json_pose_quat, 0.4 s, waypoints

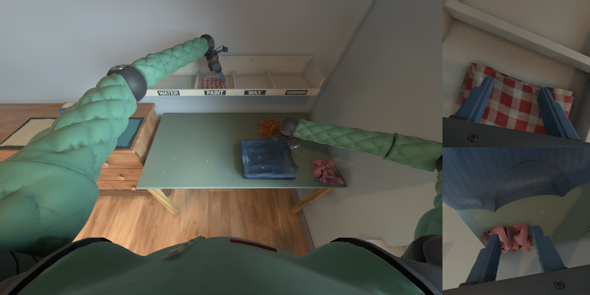R 660 -431 926, 0 -47 -88, 100 0 0, 41. L 1072 -11 1140, 6 -42 -91, -99 -16 0, 59. Base. Head 0 52. Camera 143 -5 1618, 61 0 -79, 0 -100 0
{"right": {"position": [0.660, -0.431, 0.926], "rotation": [0.171, 0.686, 0.686, -0.170], "gripper": 0.041}, "left": {"position": [1.072, -0.011, 1.140], "rotation": [0.141, 0.743, -0.633, 0.164], "gripper": 0.059}, "base": [0.000, 0.000, 0.000], "head": [0.000, 0.906]}

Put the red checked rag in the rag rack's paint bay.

{"right": {"position": [0.659, -0.431, 0.926], "rotation": [0.169, 0.687, 0.686, -0.170]}, "left": {"position": [1.072, -0.010, 1.122], "rotation": [0.170, 0.690, -0.682, 0.170], "gripper": 0.064}}
